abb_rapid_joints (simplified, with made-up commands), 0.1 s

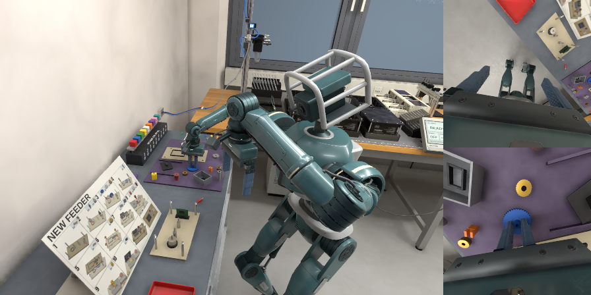R joints 69 99 -87 108 -92 72 -48, 307 -514 28, 0 0 -100, 84 -54 0, 17. L joints 117 27 -76 89 -64 115 -109, 403 105 381, 0 0 -100, 0 -100 0, 110. Torso joints 363. Base. Camera 721 656 824, -39 -79 -48, -91 41 5
T_ROB_R: MoveAbsJ [69.0,99.2,-87.1,107.5,-92.3,71.9,-48.4], v10, fine, tool0;
T_ROB_R: g_MoveTo 16.9;
T_ROB_L: MoveAbsJ [117.4,27.0,-75.8,89.2,-63.5,115.2,-108.6], v10, fine, tool0;
T_ROB_L: g_MoveTo 110.0;
Set_torso [362.5];
Set_base [0.0,0.0,0.0];

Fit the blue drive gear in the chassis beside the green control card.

T_ROB_R: MoveAbsJ [68.7,98.9,-87.5,107.3,-92.6,71.4,-48.4], v30, fine, tool0;
T_ROB_R: g_MoveTo 0.2;
T_ROB_L: MoveAbsJ [117.4,26.8,-75.8,88.9,-63.6,115.3,-108.6], v20, fine, tool0;
Set_base [0.2,0.0,0.0];
